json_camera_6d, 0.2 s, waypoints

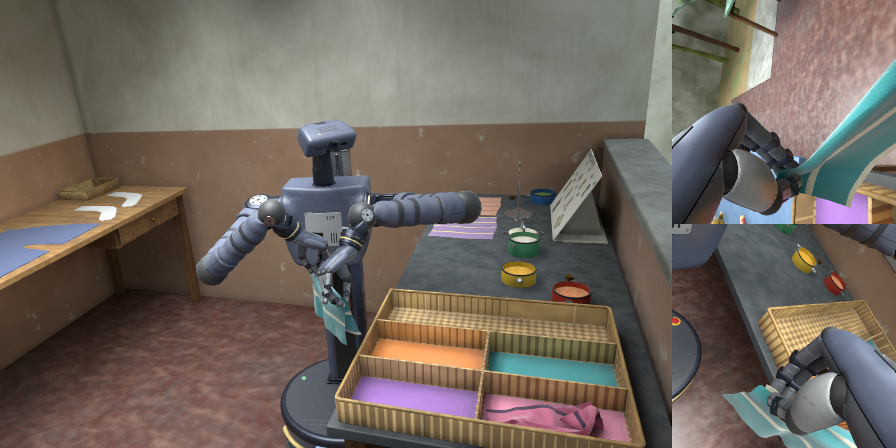R -58 127 1521, 9 93 35, 93 -20 29, 0, tips 17 36 123, 20 52 124, 5 46 125, -12 47 122, -28 90 109. L 5 192 1323, 21 98 -7, 94 -18 30, 0, tips 16 -31 123, 20 -45 124, 5 -45 124, -12 -47 121, -28 -90 109. Base. Camera 1630, -8 -94 -34
{"right": {"position": [-0.058, 0.127, 1.521], "rotation": [-0.345, -0.299, 0.889, 0.934, -0.203, 0.294], "gripper": 0.000, "thumb": [0.017, 0.036, 0.123], "index": [0.020, 0.052, 0.124], "middle": [0.005, 0.046, 0.125], "ring": [-0.012, 0.047, 0.122], "little": [-0.028, 0.090, 0.109]}, "left": {"position": [0.005, 0.192, 1.323], "rotation": [-0.284, 0.126, 0.951, 0.936, -0.180, 0.303], "gripper": 0.000, "thumb": [0.016, -0.031, 0.123], "index": [0.020, -0.045, 0.124], "middle": [0.005, -0.045, 0.124], "ring": [-0.012, -0.047, 0.121], "little": [-0.028, -0.090, 0.109]}, "base": [0.000, 0.000, 0.000]}

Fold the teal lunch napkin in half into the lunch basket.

{"right": {"position": [-0.058, 0.128, 1.521], "rotation": [-0.345, -0.300, 0.889, 0.934, -0.203, 0.294], "gripper": 0.000, "thumb": [0.016, 0.044, 0.120], "index": [0.021, 0.049, 0.123], "middle": [0.004, 0.043, 0.123], "ring": [-0.012, 0.047, 0.122], "little": [-0.028, 0.091, 0.109]}, "left": {"position": [0.005, 0.193, 1.323], "rotation": [-0.283, 0.126, 0.951, 0.936, -0.180, 0.303], "gripper": 0.000, "thumb": [0.017, -0.041, 0.120], "index": [0.020, -0.039, 0.121], "middle": [0.005, -0.044, 0.124], "ring": [-0.012, -0.047, 0.122], "little": [-0.028, -0.090, 0.109]}, "base": [0.063, 0.000, 0.000]}
